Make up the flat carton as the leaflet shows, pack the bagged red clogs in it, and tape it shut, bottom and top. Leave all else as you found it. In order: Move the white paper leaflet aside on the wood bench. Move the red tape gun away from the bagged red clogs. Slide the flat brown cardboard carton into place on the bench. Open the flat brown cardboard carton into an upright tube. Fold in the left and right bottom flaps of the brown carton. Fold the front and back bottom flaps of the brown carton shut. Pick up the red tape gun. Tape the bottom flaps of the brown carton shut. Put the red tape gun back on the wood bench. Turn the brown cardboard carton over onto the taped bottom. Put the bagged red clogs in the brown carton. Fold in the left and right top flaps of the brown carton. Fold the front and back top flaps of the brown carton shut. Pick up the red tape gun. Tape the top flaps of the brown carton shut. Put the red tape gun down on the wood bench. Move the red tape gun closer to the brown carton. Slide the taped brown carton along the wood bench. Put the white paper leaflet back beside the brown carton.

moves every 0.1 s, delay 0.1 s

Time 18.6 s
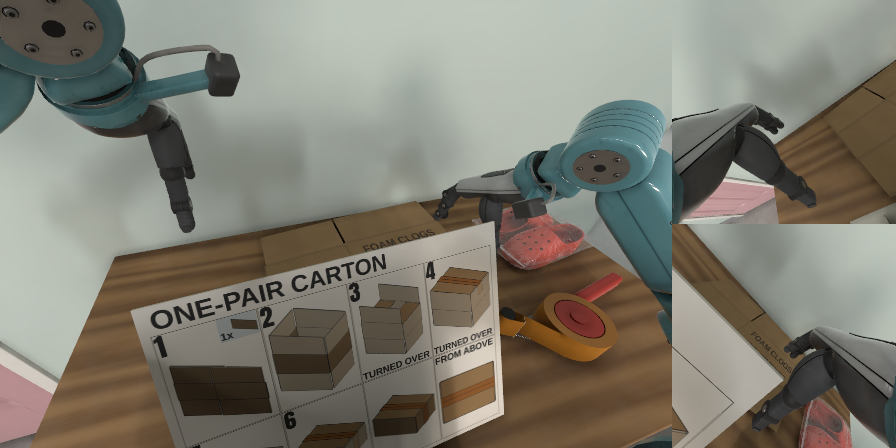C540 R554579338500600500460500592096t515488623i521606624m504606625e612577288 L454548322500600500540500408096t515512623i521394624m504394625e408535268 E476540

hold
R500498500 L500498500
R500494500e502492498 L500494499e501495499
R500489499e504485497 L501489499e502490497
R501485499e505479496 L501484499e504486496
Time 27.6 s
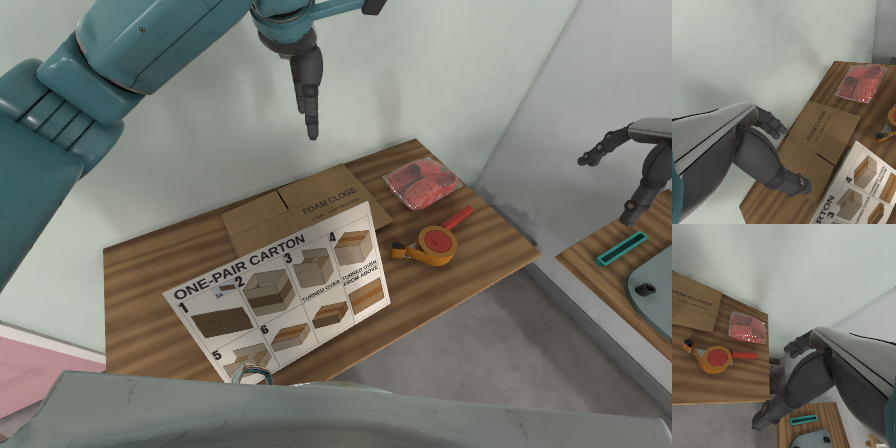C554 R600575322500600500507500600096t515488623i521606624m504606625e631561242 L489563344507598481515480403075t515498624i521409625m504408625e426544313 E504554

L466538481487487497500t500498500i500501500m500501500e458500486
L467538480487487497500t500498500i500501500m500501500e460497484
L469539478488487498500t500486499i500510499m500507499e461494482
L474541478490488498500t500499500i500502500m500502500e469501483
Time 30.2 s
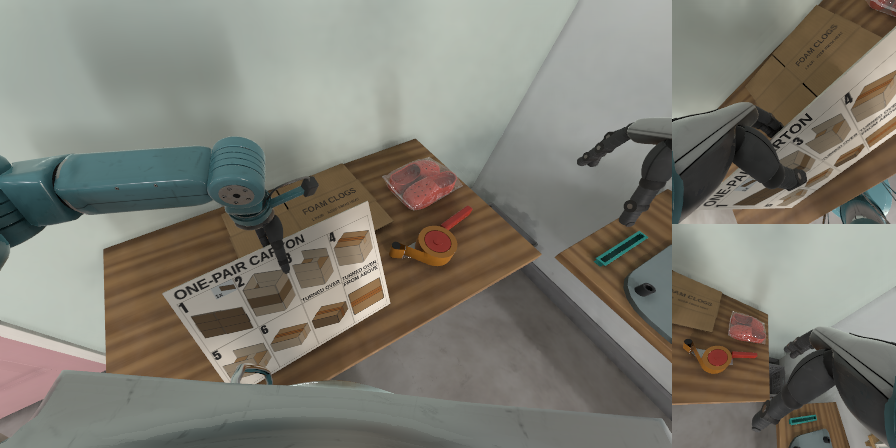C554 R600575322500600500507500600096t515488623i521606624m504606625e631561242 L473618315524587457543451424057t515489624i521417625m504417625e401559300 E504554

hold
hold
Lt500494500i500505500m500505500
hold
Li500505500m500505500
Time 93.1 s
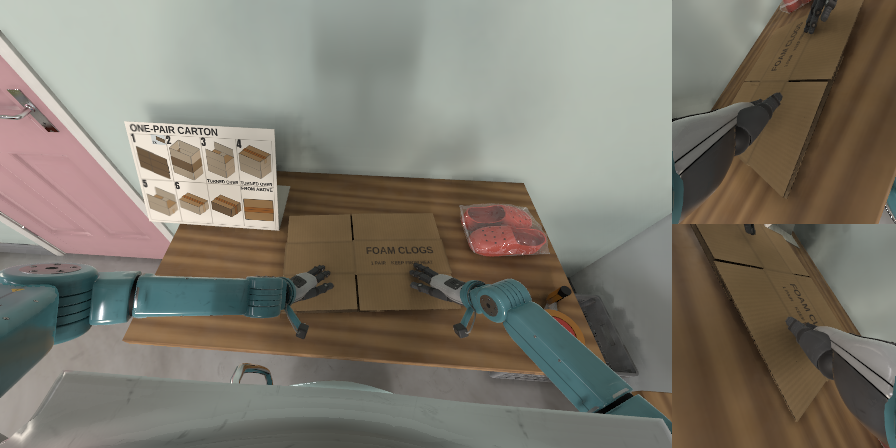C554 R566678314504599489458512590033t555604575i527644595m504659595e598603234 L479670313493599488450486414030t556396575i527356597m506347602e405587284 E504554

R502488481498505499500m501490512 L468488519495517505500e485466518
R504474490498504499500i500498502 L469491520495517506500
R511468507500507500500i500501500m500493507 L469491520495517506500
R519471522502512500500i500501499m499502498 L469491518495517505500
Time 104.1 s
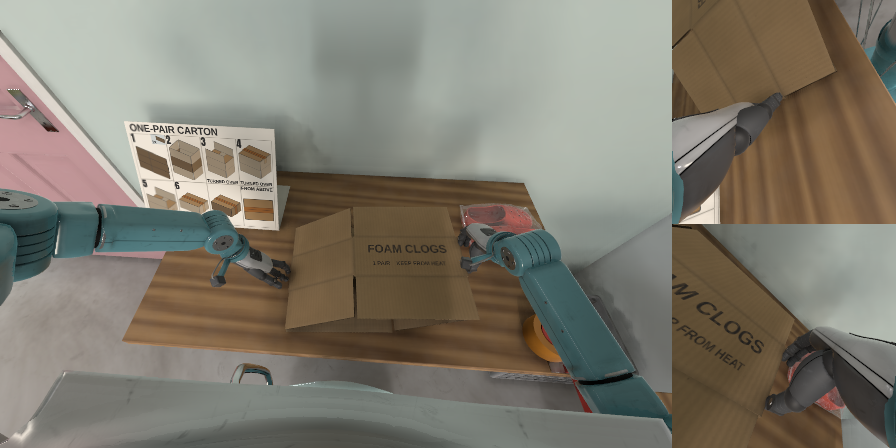C554 R579649336501600500510500599059t511510624i519585625m504585625e593605241 L444671327459590486415457469026t556396575i526361602m505350600e401568296 E504554

R464470500 Lm505488486
R461471500
R457476500 Li500501500m505489486
R455481500 Li500497496m505489486
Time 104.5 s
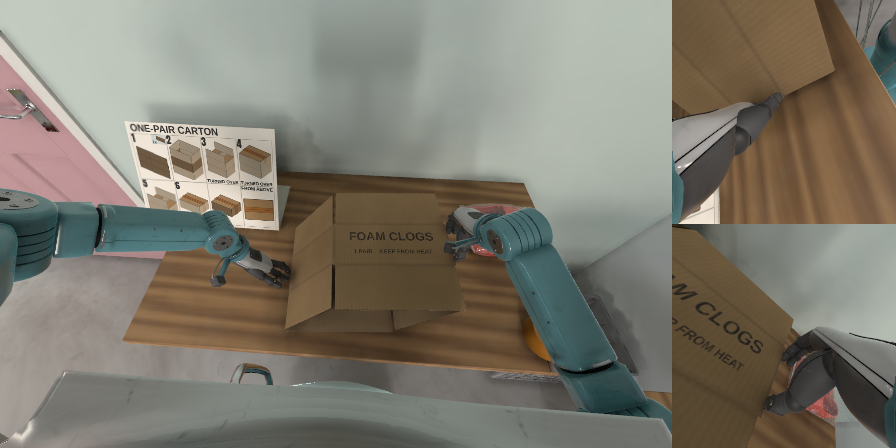C554 R566636336501600500511500599060t511510624i519585625m504585625e589606245 L444671327459590485416456469028t556396575i527359600m505348600e402568296 E504554

R453487499 Li500497496m505489487
R454490500 Lm503493491
R453496500e474502513 Lm501494493
R454502500e481499514 Lm501496495
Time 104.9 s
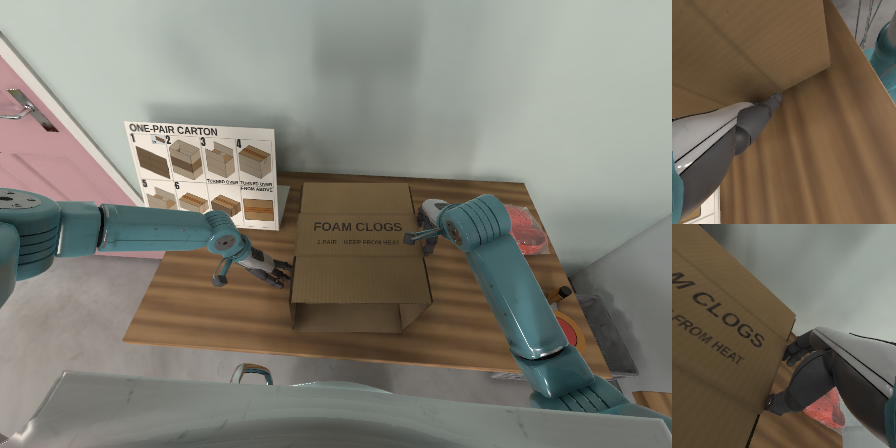C554 R547630336500600500510500600061t514509625i521585625m504585625e578608251 L445671327459590486415457470032t556396575i526360601m508339591e402568297 E504554

R464506501e492497513 Lm500498497
R479507500e500497508 Lm499499498
R503505500e510498501 Lm499500500
R527501500e522497494 Lm498500501
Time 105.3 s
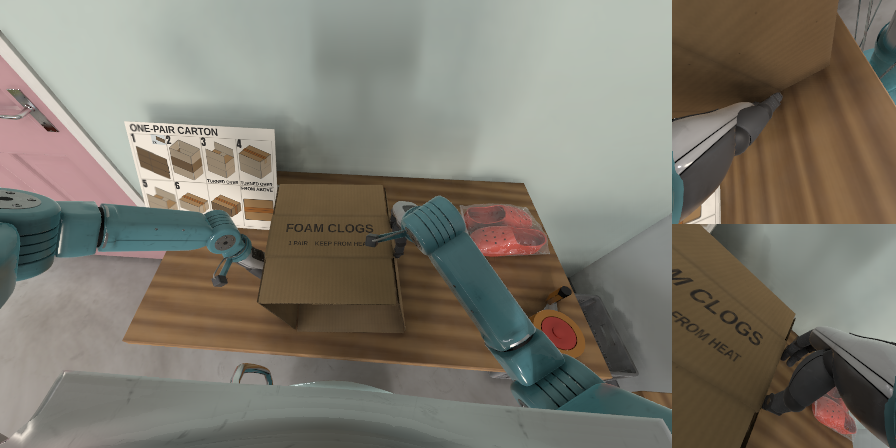C554 R535633336500600499510501600061t514509625i521585625m504585625e574607256 L445671327460591486414458471033t556396575i526360601m508338590e402568297 E504554

R532499500 L493493492m498501503
R518499500 L480482479m498506509
R504500500 L475480466500498499500m498506509
L483487455501495497500m499506508
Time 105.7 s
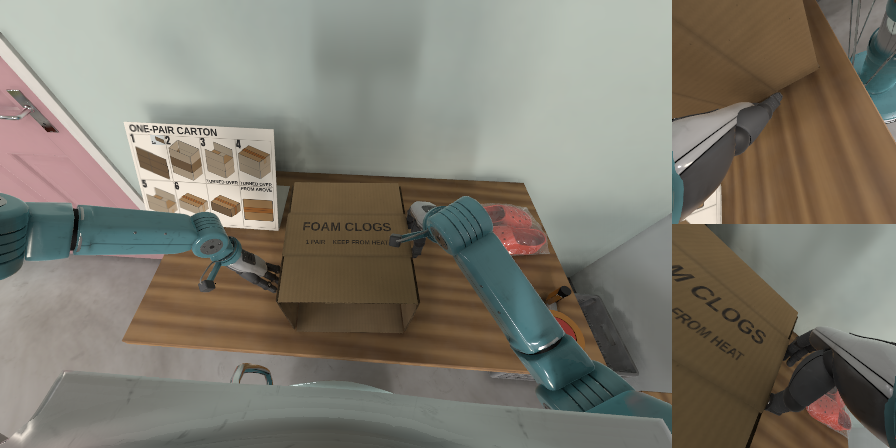C554 R544632336500600499510501600061t515509625i521585625m504585625e581606254 L440666321460591487414458470031t556396575i526360601m505341595e396565294 E504554

L495494448501493497500m499504505
L502496446501493497500
L503498446502493496500m500501501
L502499446502492496500
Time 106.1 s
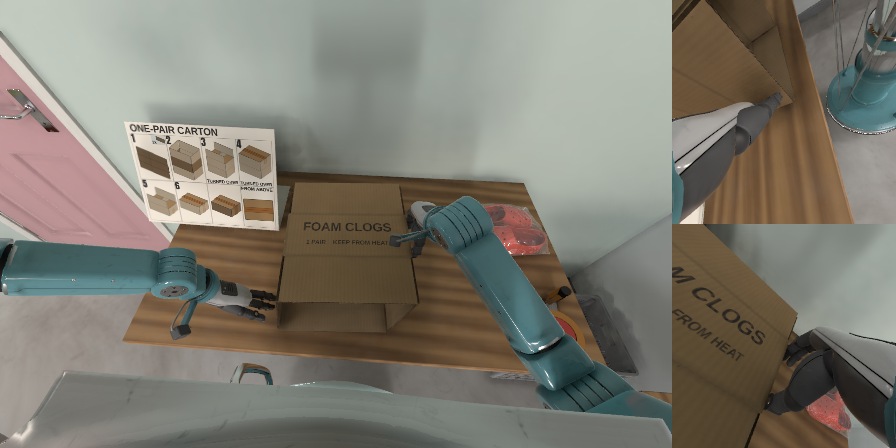C554 R544633336500600499510501600061t515509625i521585625m504585625e581606254 L438663299466593485416463461029t556396575i526360601m504346602e383563281 E504554

L506501446501492496500
L512501448502491496500
L525502458502489496500e501519484
L539504474503487496500e514530497
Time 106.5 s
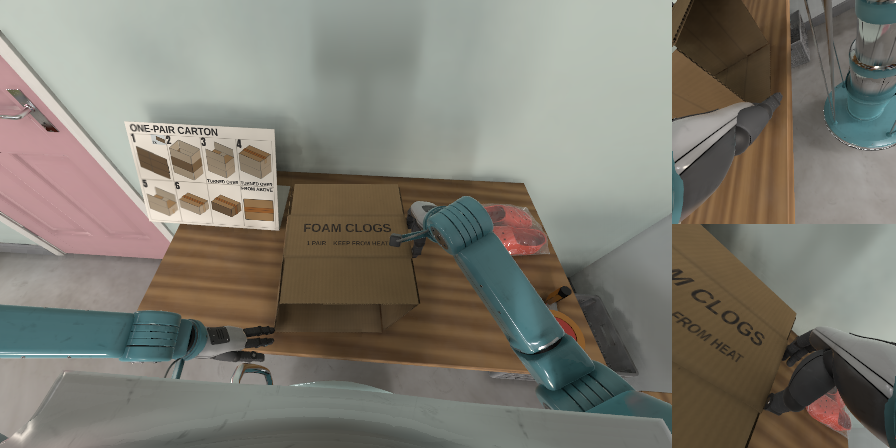C554 R544632336500600499510501600061t515509625i521585625m504585625e581606254 L442663277474595484420469449028t556396575i526359601m504347602e376567268 E504554

L548507489503486496500e524537504
L549508499502488496500
L544509511502492498500
L536509522501496499500
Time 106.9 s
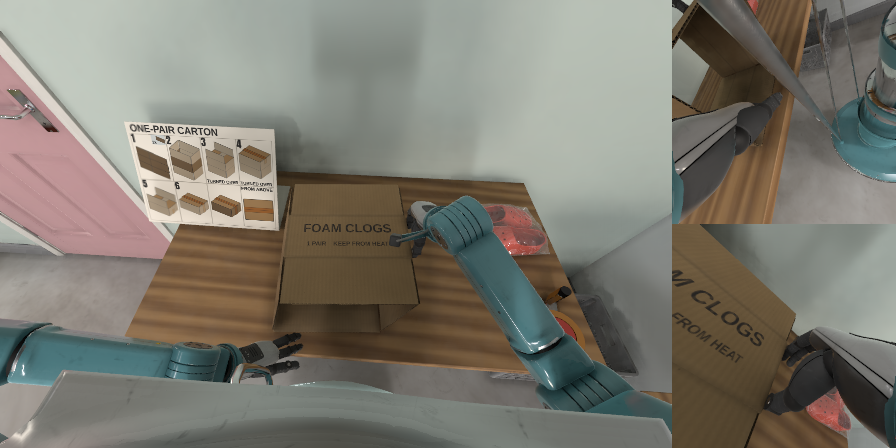C554 R544632336500600500510501600061t515509625i521585625m504585625e581606254 L462666273482597483429475434028t556396575i526359601m504347602e385581268 E504554

L528510529
L523511530
L516515523
L508519512e514507507
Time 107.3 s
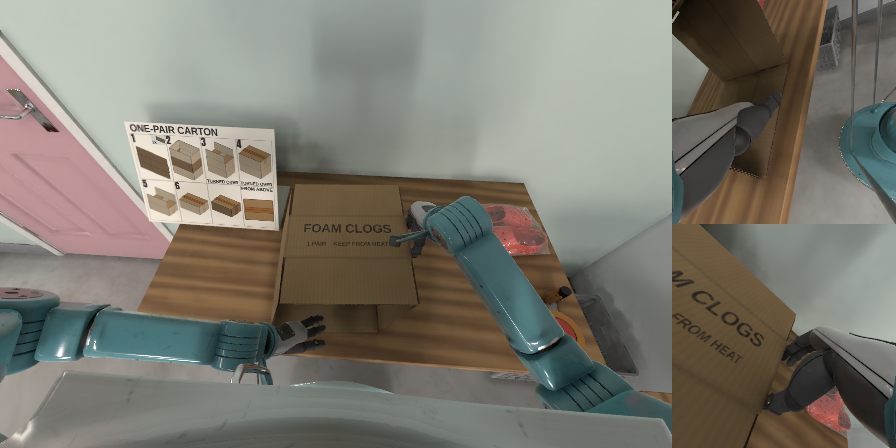C554 R544632336500600499510501600061t515509625i521585625m504585625e581606254 L474671285483597483430476433028t556396575i526359601m504347602e397588275 E504554

Rt500499499i500501500 L502518504
hold
Rt501498499
Rt501498500
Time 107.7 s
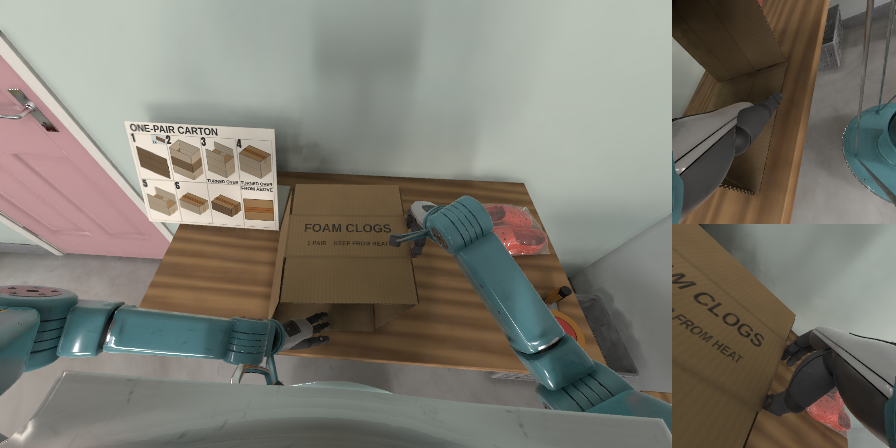C554 R544632336500600500510500600061t514509624i521585625m504585625e581606254 L476676287484597484430477433029t556396575i526359601m504345601e401590277 E504554

hold
R500500498 L500502497m500502502
R499500493 L502502493
R499500490 L503502490m500502503
R500499489 L504502487m502503504
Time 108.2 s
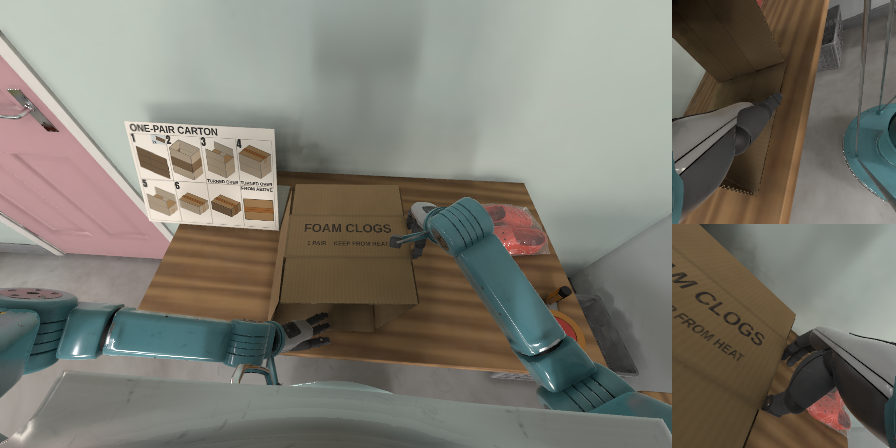C554 R544632335500600499510501600062t515508624i521586625m504585625e581606253 L476676286484597485430478432029t556396575i526359601m503345600e401591276 E504554

R500500489 L505502486
R500500489 L505502486m504503504
R499500491t501499501 L504502488m505504504
Lm506504505
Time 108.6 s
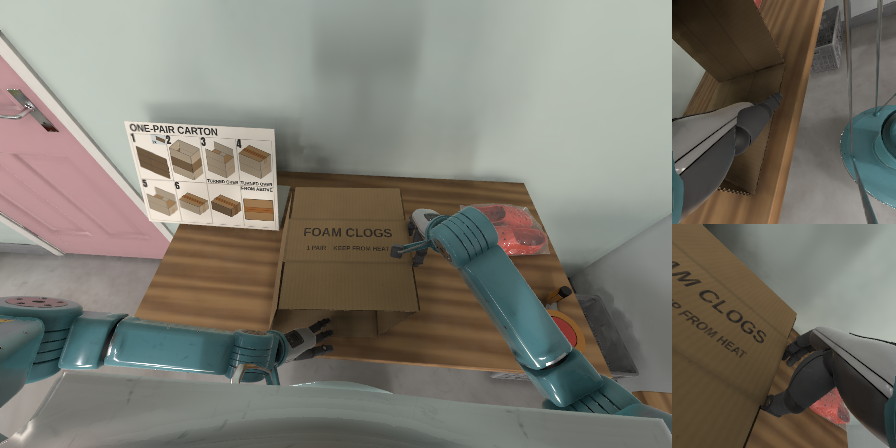C554 R544632330500600500510500600063t515508624i521586625m504585625e582607250 L478676281484598485430478432030t556396575i526359601m501344599e402593273 E504554

R500500499 Li500501500
Rt502500500 Li500497496m506506506
Lm506506506
R493501501 Li501495494m506506506
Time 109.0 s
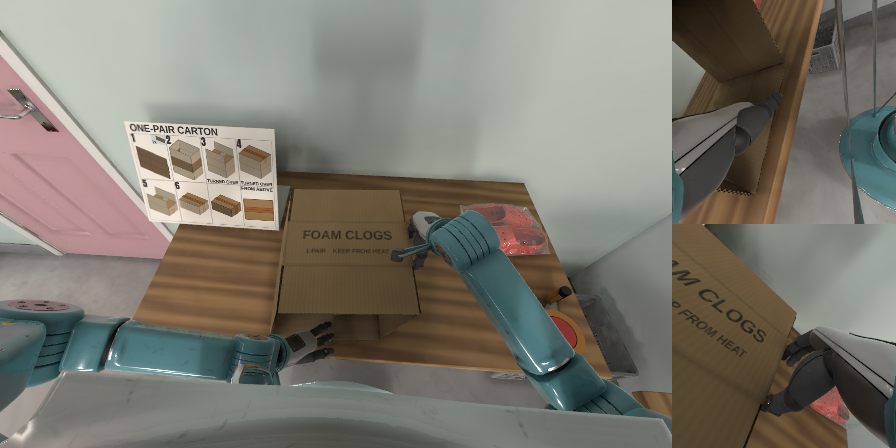C554 R544632329500600499510501600063t515507625i521586625m504585625e582607249 L478676280484598485430478432029t556396575i526360602m503345600e402593273 E504554

R481502502t501501500 Li501496495m506506506
R472502503 Li500501500m506506507
R469501503 Li500501500
R469501502e484499512 Li500501500m505506507
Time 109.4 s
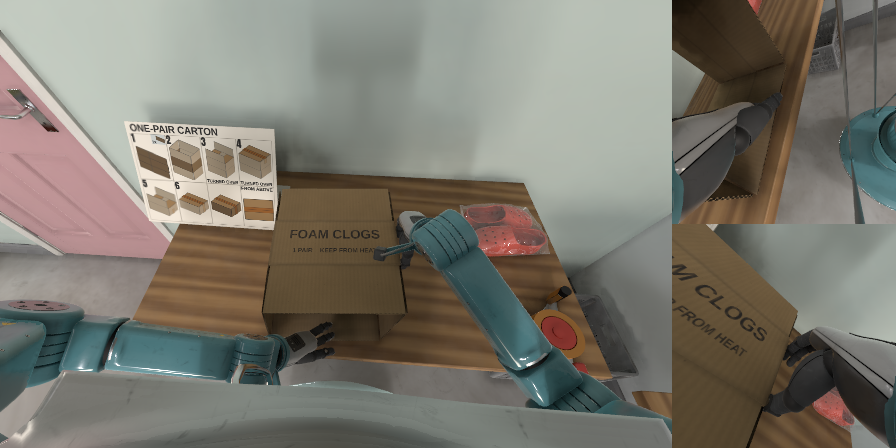C554 R535633330500600499510501600063t515507625i521586625m504585625e577608251 L478676280484598485430478432028t556396575i526360602m505346601e402593273 E504554

R469502502e492495518 Li501495494
R469502503t501502499e495493521 Li501494493
R469503503500499500500e489495517
R470505502e482498510 Li500497496
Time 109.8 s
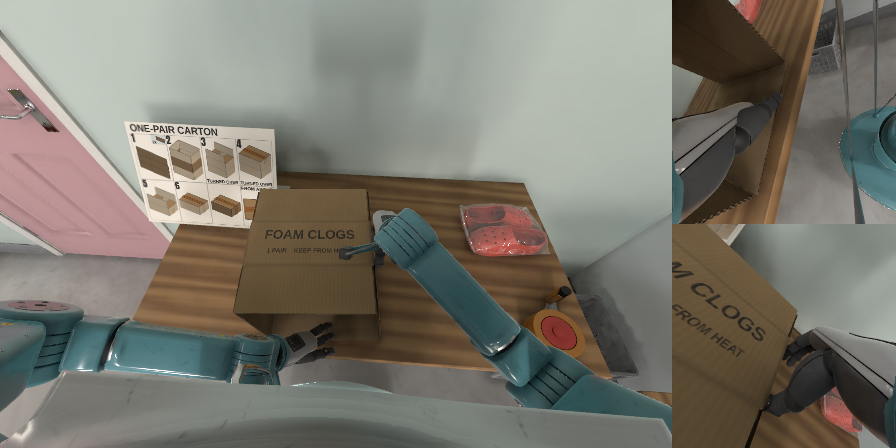C554 R522633331500600499509500600062t515508624i521586625m504585625e572607258 L478676280484598485430479431029t556396575i527359600m505346602e402593273 E504554

R471508501t501501500e479500505 Li500501500
R472510501e479501503 Lm504506507
R473513500e479501502 Li500501500
R474515500e481500501 Li500496495m504507507
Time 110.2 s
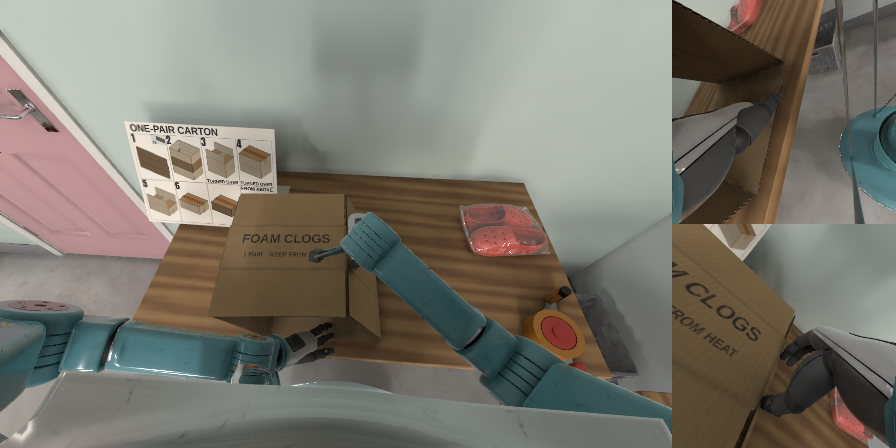C554 R510637332500600499509501600062t515508624i521586625m504585625e564606262 L479676280484598485430479431028t556396575i526361603m505346602e402593273 E504554

R475516500 Lm504505505
R486508500
R505493500t501500501 Lm504506506
R520483501
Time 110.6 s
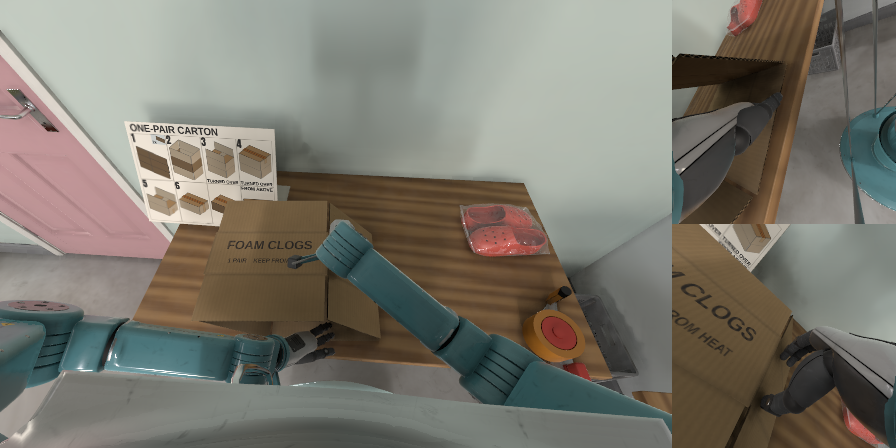C554 R502641332500600499509501600061t515509624i521586625m504585625e557606262 L479676280485598485430479432029t556396575i526360601m505346601e402593273 E504554

R527482501 Lm504507507
R528485501
R529487501t500500499
R530489500
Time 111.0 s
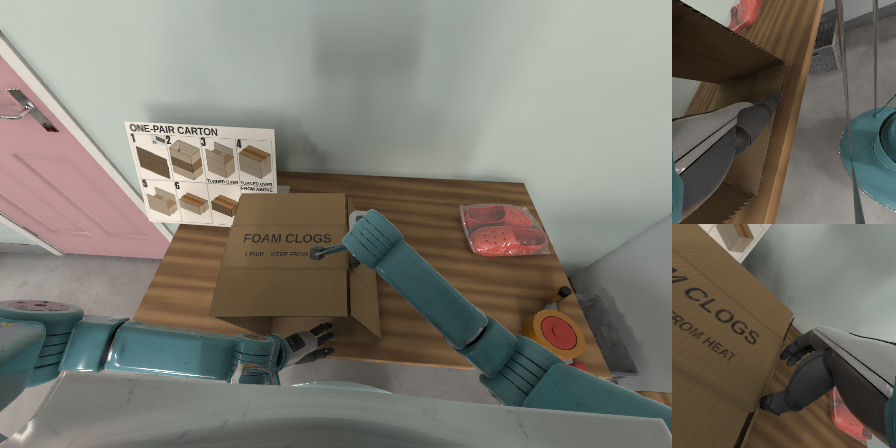C554 R513634332500600500509500600062t516508625i521586625m504585625e564606262 L479676280485598485430479432028t556396575i526360601m505347602e402593273 E504554

R531492499
R532494499
R532496499
R525497499 L490497496
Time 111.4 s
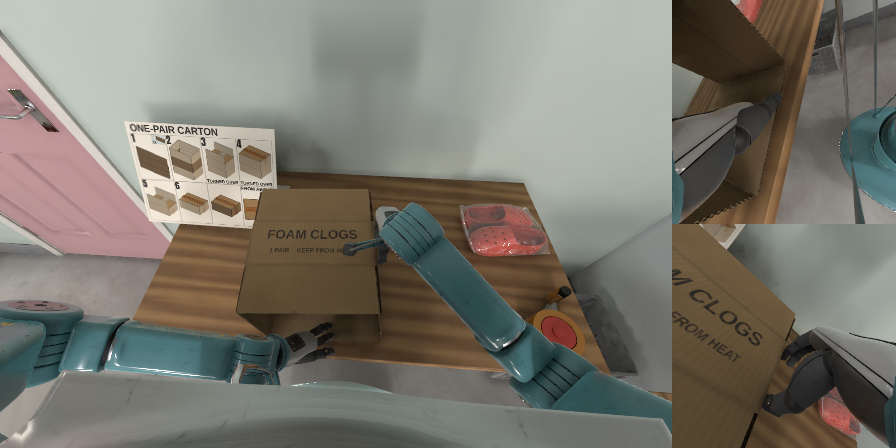C554 R527631332500600500509500600062t516509624i521586625m504585625e574606259 L479676280485598485430479432028t556396575i526360601m505347602e402593273 E504554

R513499499 L475488496
L465481492
L465478485499500501500m498498499e468477491
L469479475m496495495e471479486
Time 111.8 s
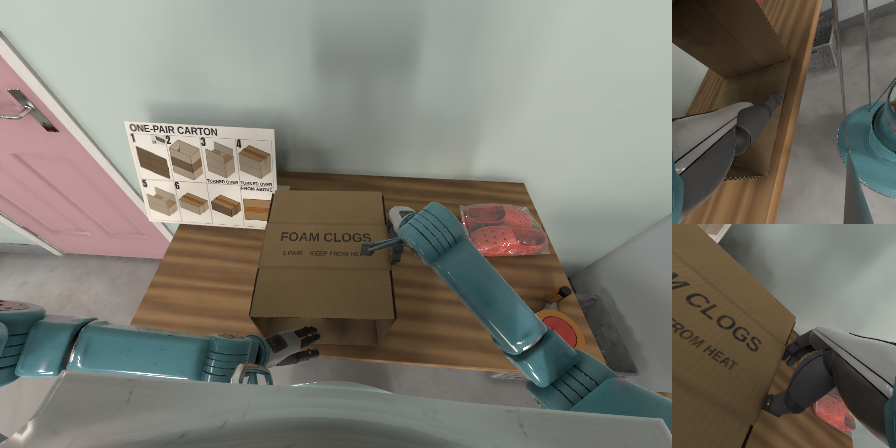C554 R532630331500600499509501600062t515509624i521586625m504585625e579605257 L468670278483597484430477432025t556396575i526360601m508353608e394588271 E504554

Rt500499501 L473480468m496495495
L476482464m498497496
L476483463
L482487471
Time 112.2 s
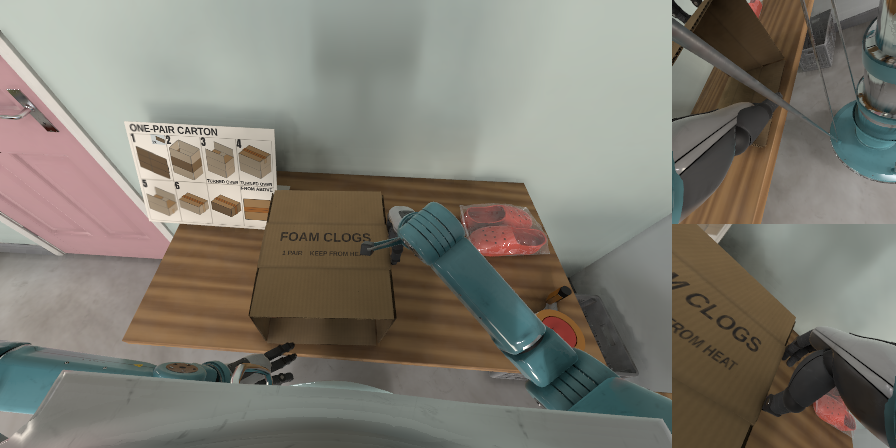C554 R532630331500600499509501600063t515508625i521586625m504585625e578605258 L457662264483597484430477432028t556396575i526360601m505347603e382580263 E504554

Rt500501500 L492494486
hold
R500500501
hold
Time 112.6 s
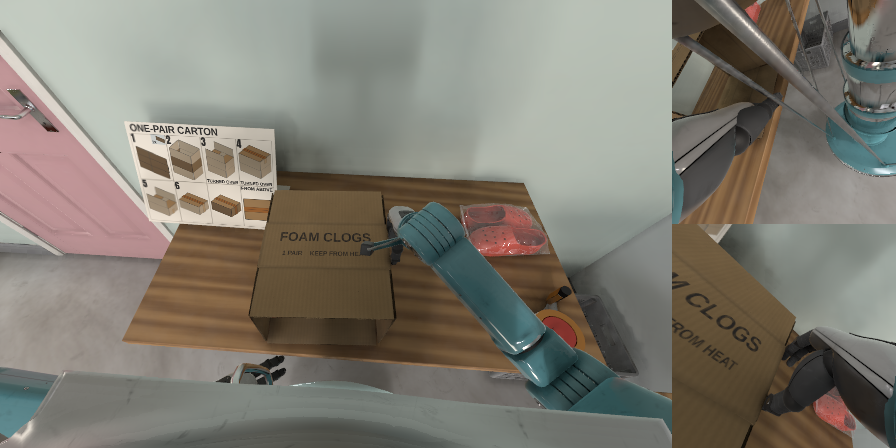C554 R532630331500600499509501600062t515508625i521586625m504585625e578605257 L453660258483597484430476432028t556396575i526360601m505347602e378576258 E504554

Lt503501501i500498498
Lt518519511i499506506m500506506
Lt521547530i497520517m500520516
Lt500576544i496527520m499532519
Lt458592541i496526517m499537517
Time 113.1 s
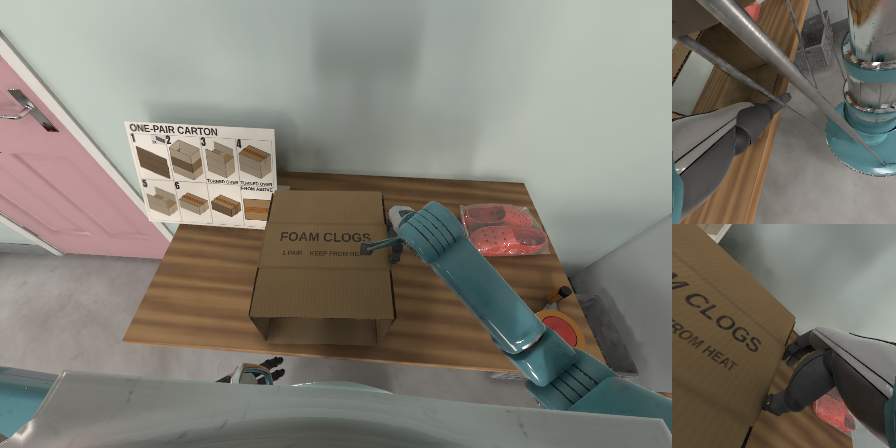C554 R532630332500600499509501600062t515508625i521586625m504585625e578605258 L453660259483597483430476432038t571412585i525365607m505353608e378576258 E504554

Lt445575524i498518509
Lt454541507m500516504
Lt479522497
Lt488509497
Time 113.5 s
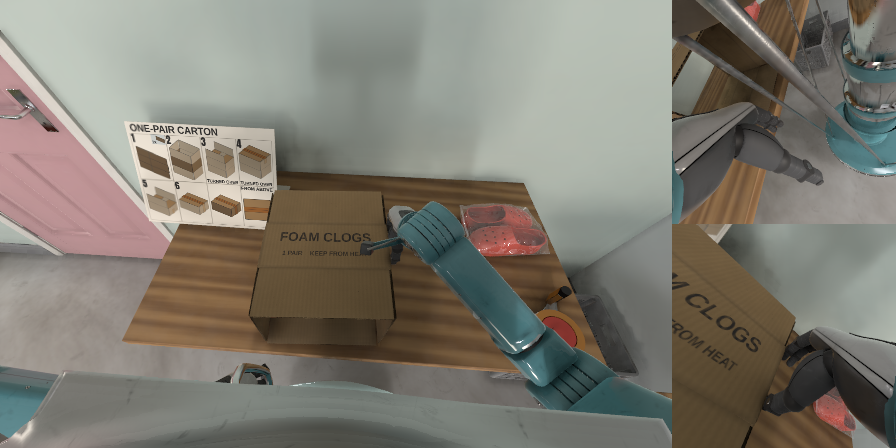C554 R532630332500600499509501600062t515508625i521586625m504585625e578605258 L453660259483597483430476432096t527503626i522393624m504390625e378576258 E504554

hold
Lt495496500i500505501m500502500
L501497504504504501500t498490501i500511501m500508500
L502493508510509502500t500485501i500515501m500512500
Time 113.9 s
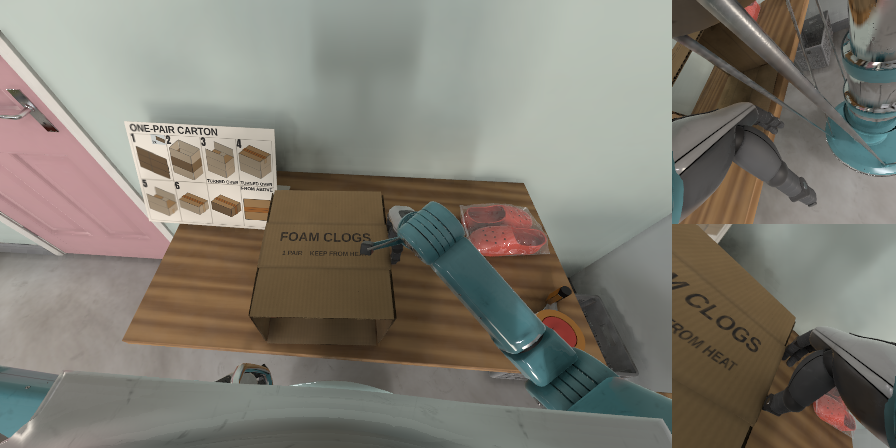C554 R532630332500600499509501600062t515508625i521586625m504585625e578605258 L453660259483597483430476432096t515511623i521395624m504393625e378576258 E504554

L503490510513513502500t500486501i500513500m500512500
L503490510514514502500t500493500i500505500m500512500
L503490510514513502500t500494500i500505500m500510500
L503491509513513502500m500505500
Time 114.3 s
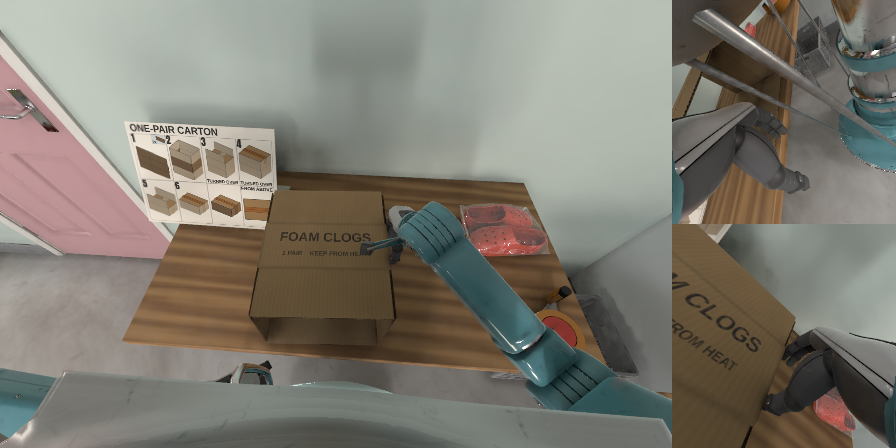C554 R532630332500600499509501600062t515508625i521586625m504585625e578605258 L454656263479598503420485442071t515495625i521411625m504407625e378576258 E504554

L503491509513513503500i500501500m501500500e500499503
L503491510514513503500t500491500i500505500m500501500e500499503
L503491510514513502500t500499500i500501500m500501500e499498501
L502492511514513502500t500501500m500503500
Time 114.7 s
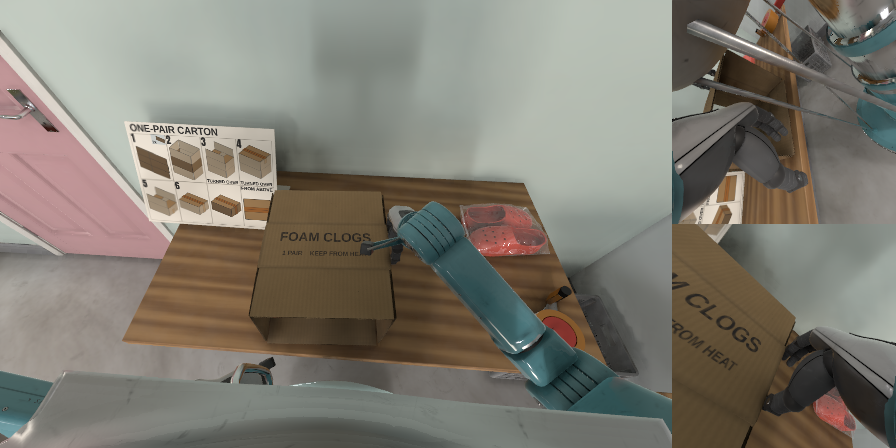C554 R532630332500600499509501600062t515508625i521586625m504585625e578605258 L456652268478594527411492456063t515491624i521413625m504412625e378576258 E504554

L502492511514513502500
L502492511513513502500m500501500
L502492510513513502500
L502492510514513503500
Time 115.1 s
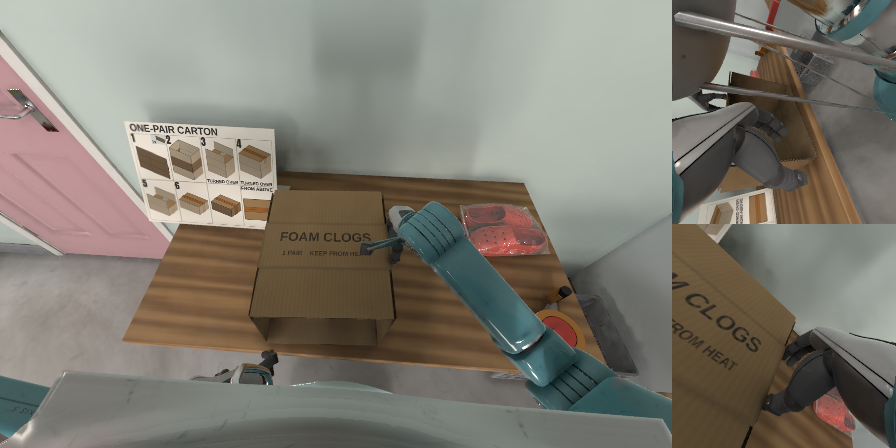C554 R532630332500600499509501600062t515508625i521586625m504585625e578605258 L457648274483586549404497473062t515491624i521415625m504414625e377574258 E504554

L501492512514513503500
L501493513513513502500
L501496517513512502500
L501501520512512502500
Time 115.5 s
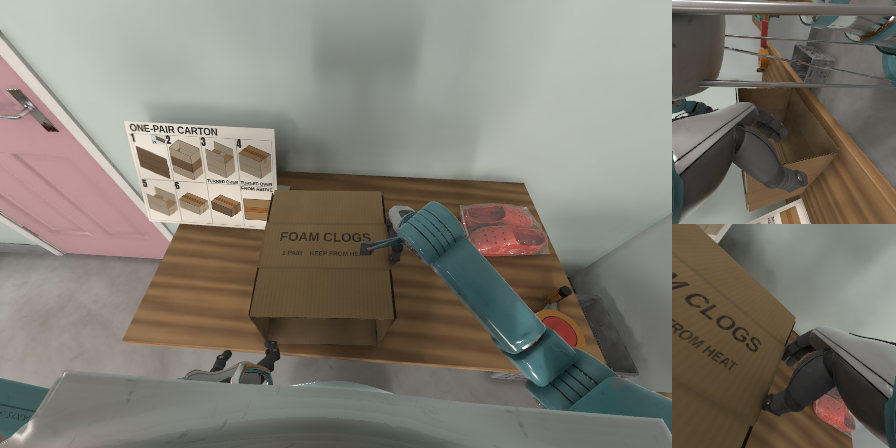C554 R532630332500600499509501600062t515508625i521586625m504585625e578605258 L458644280492573567400497491062t515492624i521415625m504414625e375572258 E504554

L501509524509508501500
L501517525
L500521526e509507514
L499521526
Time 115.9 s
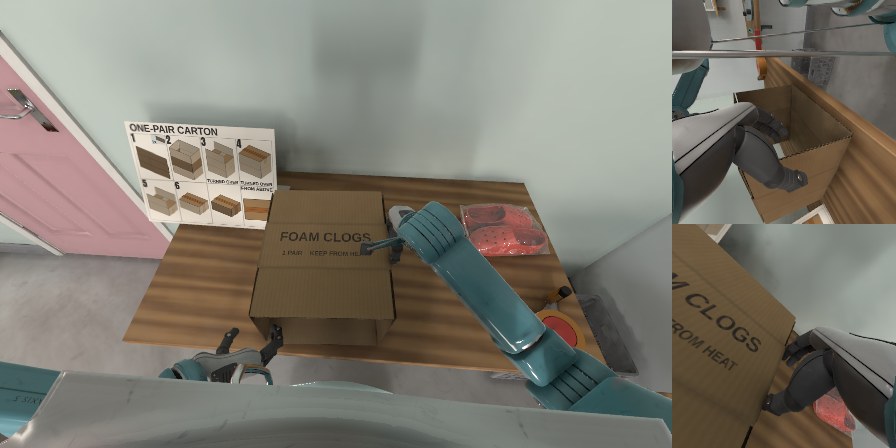C554 R532630332500600499509501600062t515508625i521586625m504585625e578605258 L459647289499564577400495502062t515492624i521415625m504414625e376572260 E504554

L499515518
hold
hold
hold
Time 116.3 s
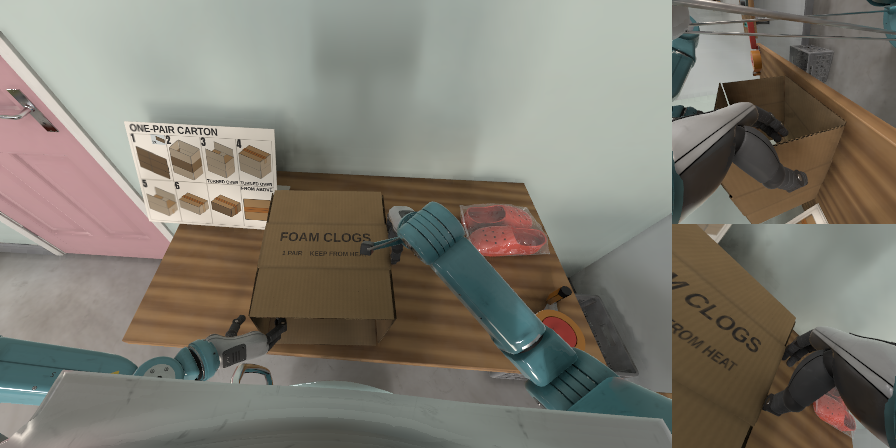C554 R532630332500600499509501600062t515508625i521586625m504585625e578605258 L458653297499564577400495502062t515492624i521415625m504414625e379574264 E504554

hold
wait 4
Lt500496500i500505500m500505500
Lt500495500
Li500505500m500505500
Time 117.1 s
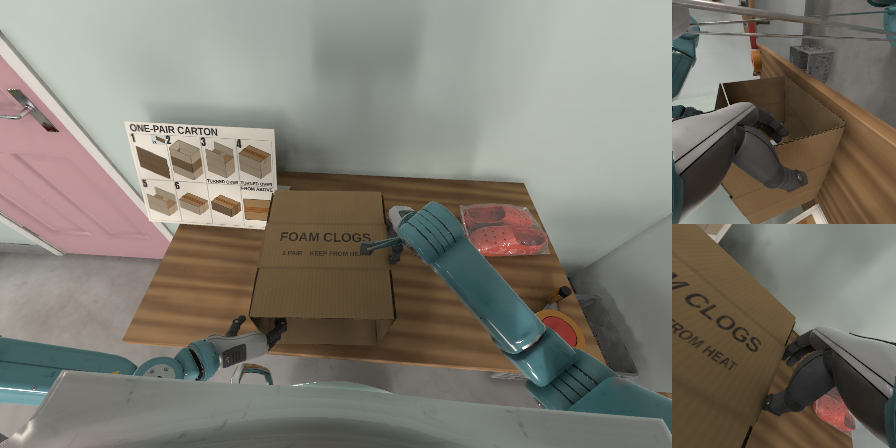C554 R532630332500600499509501600062t515508625i521586625m504585625e578605258 L458653297499564577400495502059t515490624i521417625m504417625e379574264 E504554

Lt500496500i500505500m500505500
Lt500496500i500505500m500505500
Lt500496500i500505500m500505500
Lt500496500i500505500m500505500
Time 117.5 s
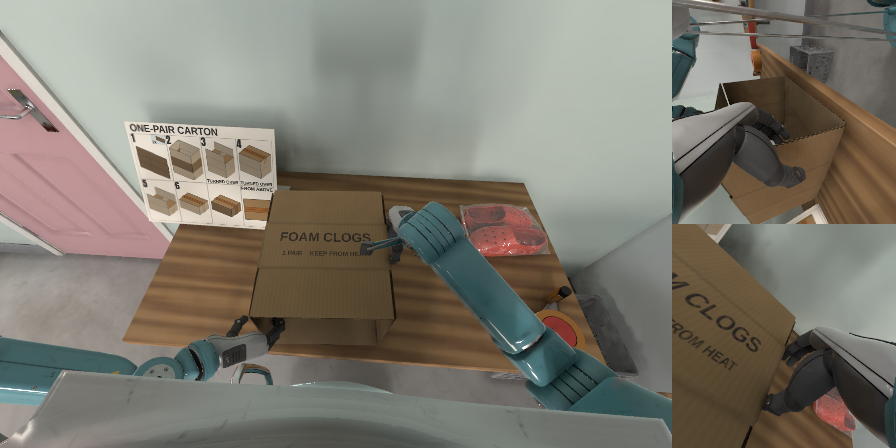C554 R532630332500600499509501600062t515508625i521586625m504585625e578605258 L458653297499564577400495502047t515485624i521423625m504423625e379574264 E504554

Lt500496500i500505500m500505500
Lt500496500i500505500m500505500
Lt500496500i500505500m500505500
Lt500496500i500505500m500505500
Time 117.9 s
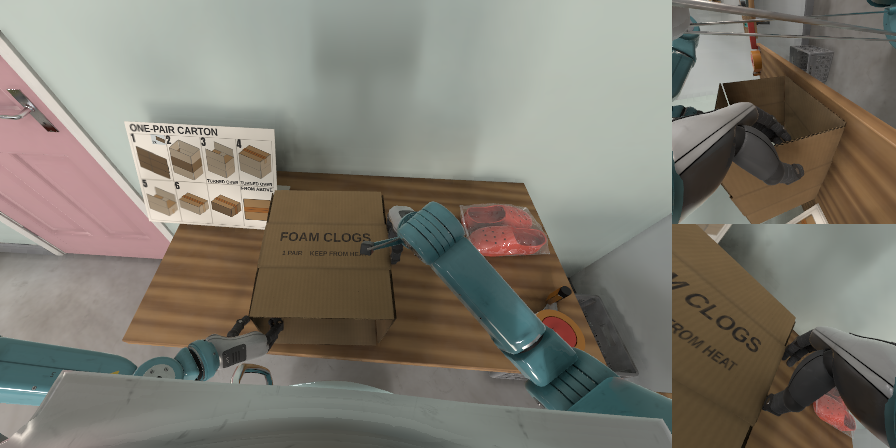C554 R532630332500600499509501600062t515508625i521586625m504585625e578605258 L458653297499564577400495502037t515481624i521429625m504429625e379574264 E504554

Lt500495500i500505500m500505500
Lt500495500i500505500m500505500
Lt500495500i500505500m500505500
Lt500495500i500505500m500505500
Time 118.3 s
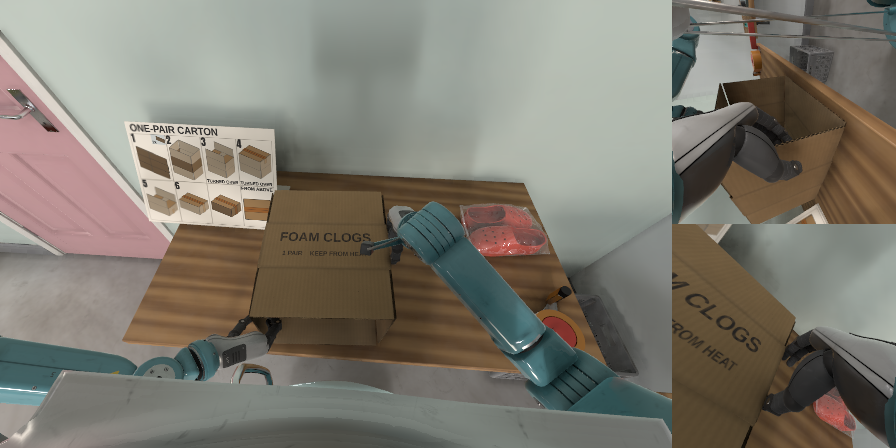C554 R532630332500600499509501600062t515508625i521586625m504585625e578605258 L458653297499564577400495502026t515476625i521435625m504435625e379574264 E504554

Lt500495500i500505500m500505500
Lt500495500i500505500m500505500
Lt500495500i500506500m500505500
Lt499495500i500506500m500505500
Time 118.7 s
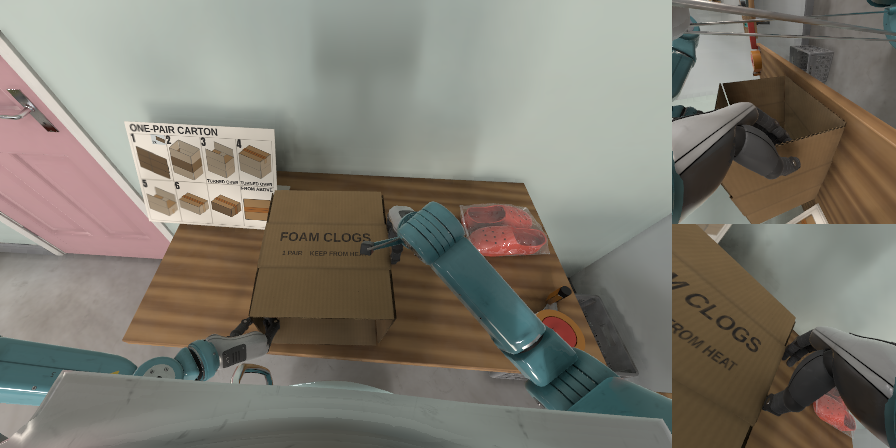C554 R532630332500600499509501600062t515508625i521586625m504585625e578605258 L458653297499564577400495502014t516470625i521441626m504441626e379574264 E504554

Lt499495500i500506500m500505500
Lt500495500i500506500m500505500
Lt500494500m500505500
Lt500494500
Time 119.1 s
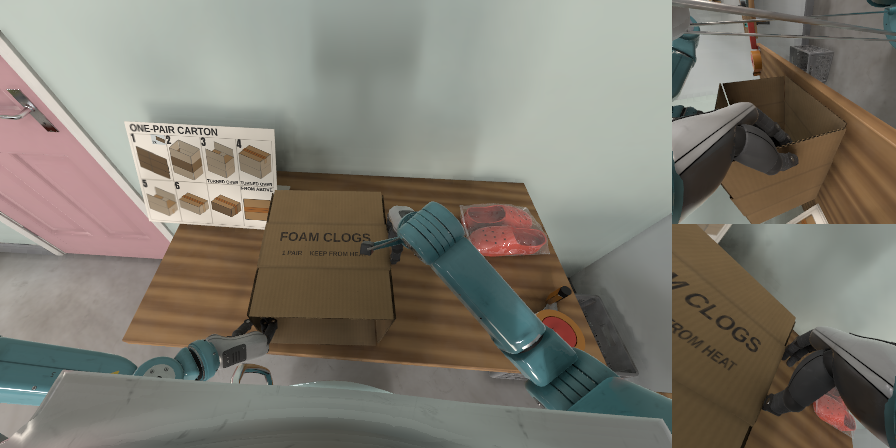C554 R532630332500600499509501600062t515508625i521586625m504585625e578605258 L458653297499564577400495502003t515464625i521447626m504446626e379574264 E504554

Lt500496499i499505498m500502499
L500500500t502483493i498513494m500506496
Lt504471486i498521490m500510494
Lt505465481i498524487m501512493
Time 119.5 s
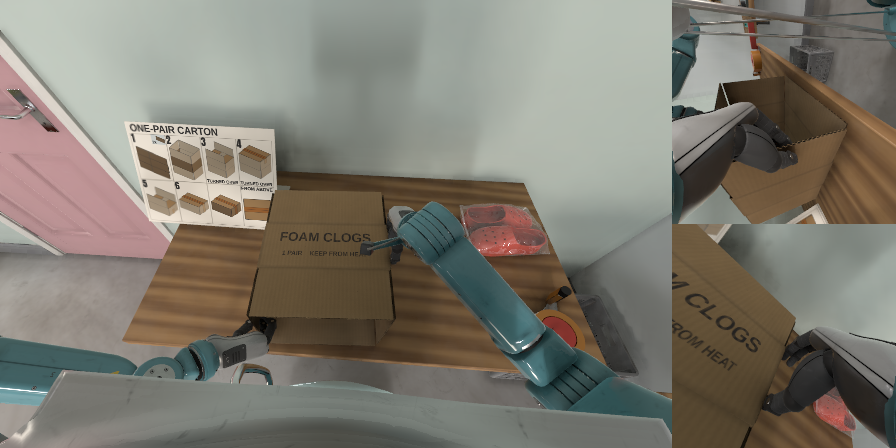C554 R532630332500600499509501600062t515508625i521586625m504585625e578605258 L458653297499564577400495502000t515462625i520449625m504448625e379574264 E504554

Lt505466482
Li498524487
hold
hold
R517500492503494497500
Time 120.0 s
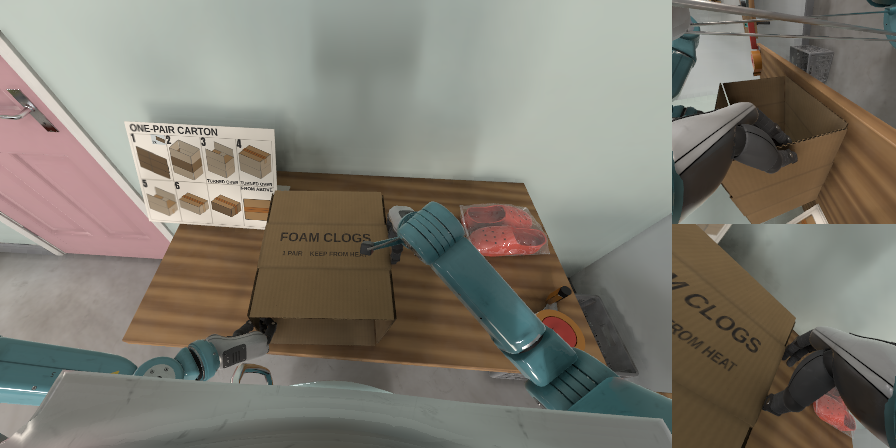C554 R532630332500600499509501600062t515508625i521586625m504585625e578605258 L458653297499564577400496502000t516461624i521450625m508449625e379574264 E504554

R533500483506487494500
R532502477507484493500
R520503475507484493500
R510504474507484493500
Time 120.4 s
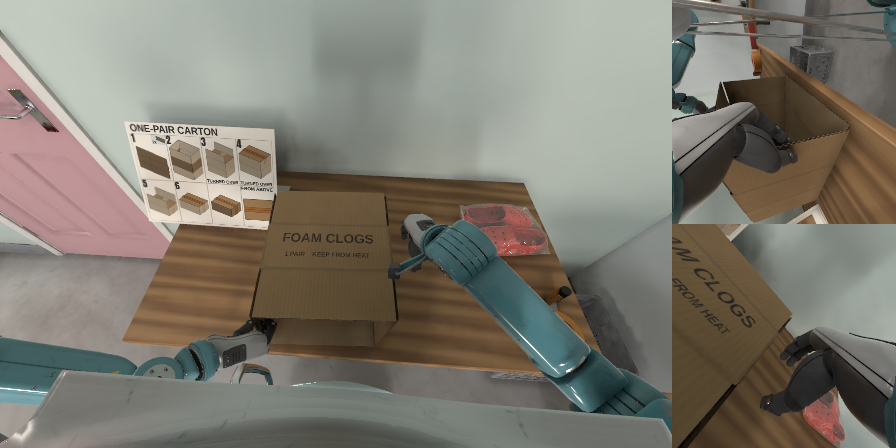C554 R541630326506600507493493600062t515508625i521586625m504585625e591603249 L458653297499564577400495502000t516461624i522450625m508448625e378574264 E504554

R504504474507484493500 Li497523488m497513493
R502504474507485493500
R500504473507485493500
R500503473507484493500
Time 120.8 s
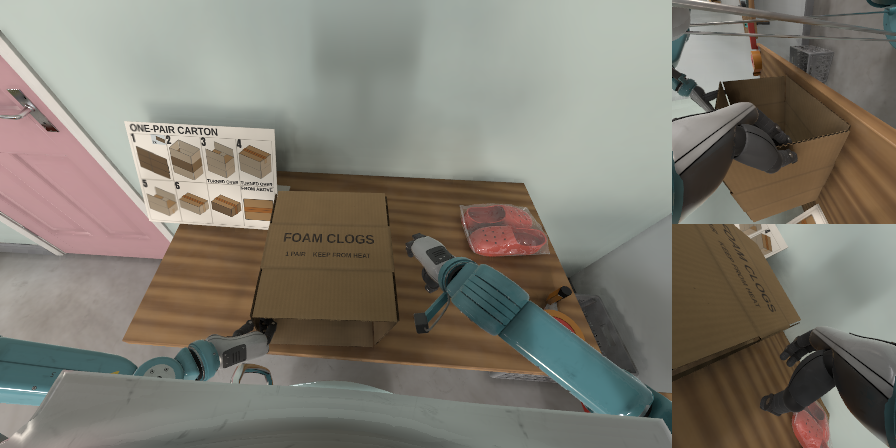C554 R545632315514597520470485594062t515508625i521586625m504585625e603599238 L458653297499564577400495502000t516461624i521450625m507448625e379574264 E504554

R500504473507484493500
R500505473507484493500
R500504473507485493500
R501504473507485493500
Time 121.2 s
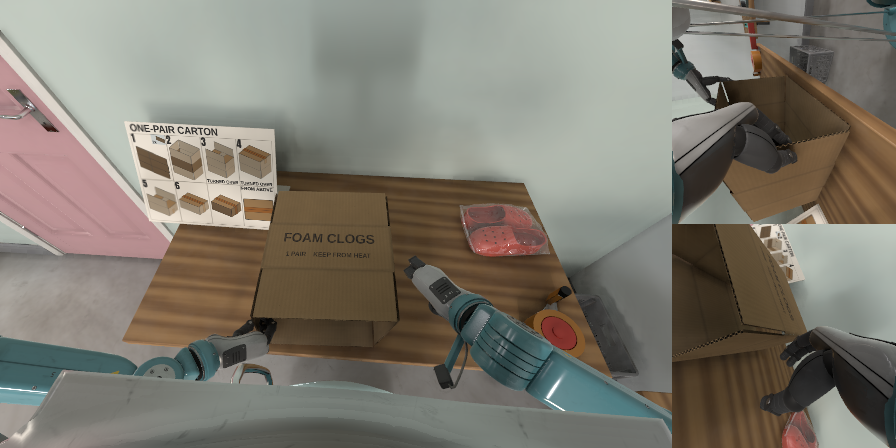C554 R545633304517592534447480582062t515508625i521586625m504585625e611593229 L458653297499564577400495502000t515461624i521450625m507448625e379574264 E504554

R501503474507484493500
R501503473507484492500
R500503473507484493500
R499504475507484493500
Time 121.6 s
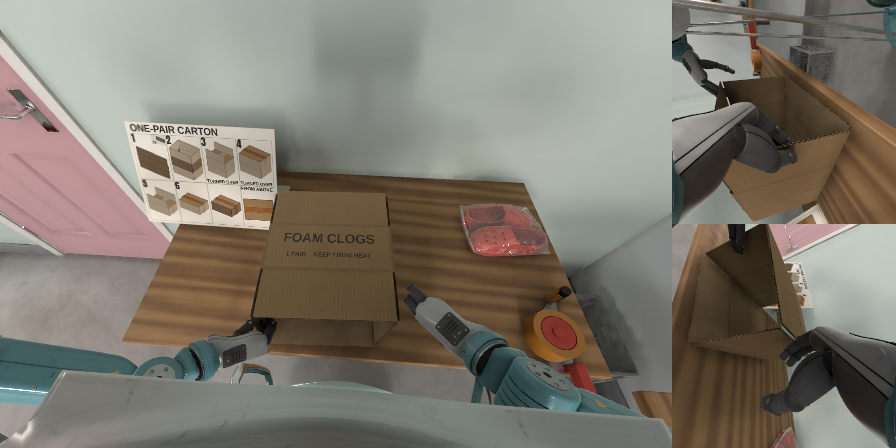C554 R545634293518586548427479565062t515508625i521586625m504585625e618585221 L458653297499564577400495502000t515461624i521450625m507448625e379574264 E504554

R497505478507484493500
R494505481507485493500
R490505484507485493500
R486506488507484492500
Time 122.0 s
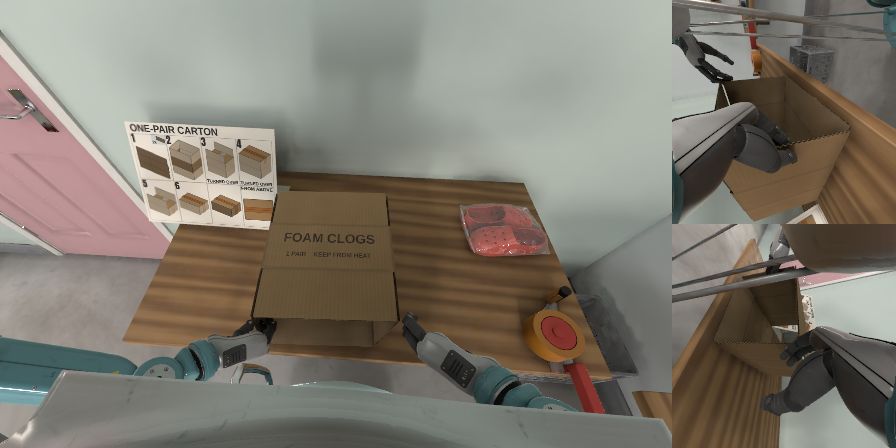C554 R543636284513578561412481544062t515508625i521586625m504585625e622579217 L458653297499564577400495502000t515461624i521450625m507448625e379574264 E504554

R481507492507484493500
R477508496507484493500e493513511
R474509499507484493500
R475513506506486493500 Lt506466482m498514492
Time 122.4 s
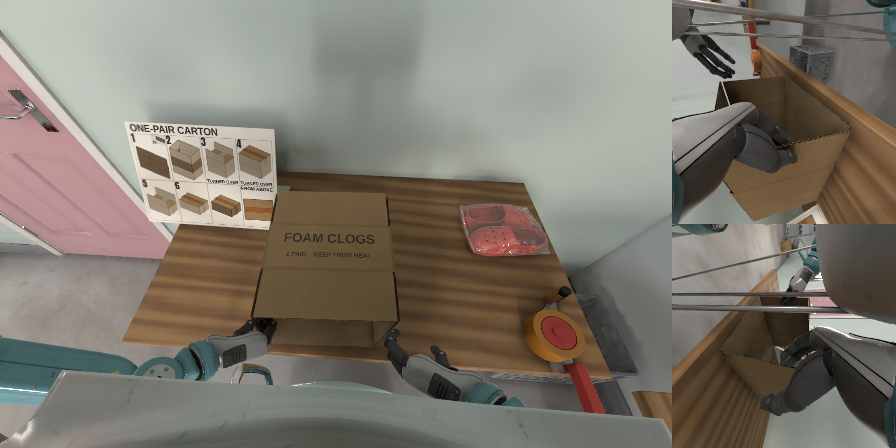C554 R535638281506570571403488520062t515508625i521586625m504585625e620582219 L459653297499564577400495502000t515461624i521450625m507448625e379574264 E504554

R478516512505488495500
R487518519503492497500
R495520524
R499522526
